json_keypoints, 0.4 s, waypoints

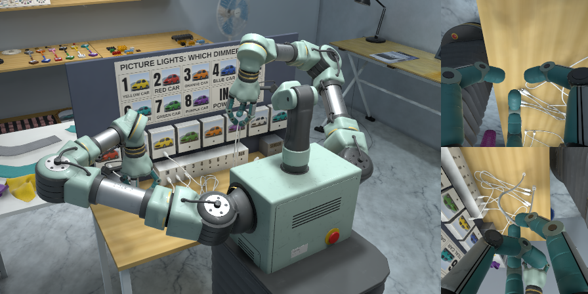R 374 -68 357, 22 3 -98, -68 72 -13, 16, tips 0 29 101, 9 4 147, -9 5 147. L 406 265 167, 0 0 -100, 91 42 0, 28, tips 0 22 132, 19 -11 133, -19 -11 132. Base. Camera -667 623 924, 76 -45 -47, -51 -86 0
{"right": {"points": [347.6, -70.9, 474.2, 385.8, -80.8, 359.4, 361.2, -54.7, 354.7], "thumb": [0.0, 28.5, 100.6], "index": [9.1, 4.4, 147.3], "middle": [-8.6, 4.5, 147.3]}, "left": {"points": [406.1, 264.7, 287.3, 427.7, 274.9, 167.3, 384.4, 254.8, 167.3], "thumb": [0.0, 22.0, 132.2], "index": [18.9, -11.0, 132.8], "middle": [-18.9, -10.8, 132.2]}, "base": [0.0, 0.0, 0.000]}

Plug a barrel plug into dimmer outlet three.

{"right": {"points": [347.5, -70.8, 474.3, 384.9, -79.7, 359.4, 362.1, -55.5, 355.0], "thumb": [0.0, 28.5, 101.7], "index": [7.0, 3.6, 146.4], "middle": [-6.6, 3.9, 146.4]}, "left": {"points": [406.1, 264.9, 287.3, 427.8, 275.0, 167.3, 384.3, 254.8, 167.3], "index": [19.5, -10.7, 132.7], "middle": [-19.1, -10.8, 132.1]}, "base": [0.1, 0.0, 0.000]}
